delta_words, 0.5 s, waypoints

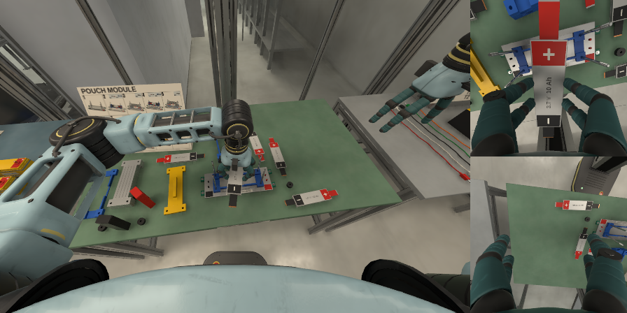R 439 281 322, 0 100 0, -97 0 -25, 112, tips 19 -66 131, 19 66 131, -19 66 131, -19 -66 131. L 3 450 256, 0 100 0, 99 0 -11, 40, tips 19 28 131, 19 -28 131, -19 -28 131, -19 28 131. Base. Head 0 54. Camera 621, 0 81 58, 100 0 0

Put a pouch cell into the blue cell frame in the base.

R right 0 tipaway 0t500500500i500500500m500500500r500500500 L right 2 up 1 away 26 cw 43 close 15t500487497i500521494m500520494r500480495 B500500500
